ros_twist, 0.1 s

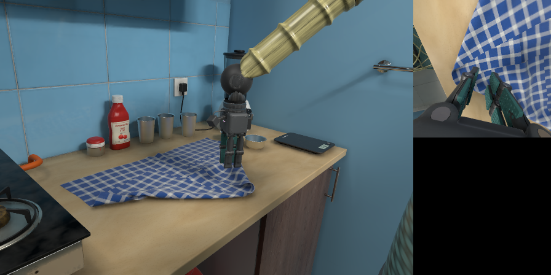R 643 -249 907, -1 0 -100, 86 -52 -1, 25. Camera 177 389 1233, 63 -71 -32, -74 -67 5

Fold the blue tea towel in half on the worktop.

twist: {linear: {x: 0.112, y: -0.003, z: -0.019}, angular: {x: 0.00, y: -0.04, z: -0.67}}
gripper: {position: 0.027}
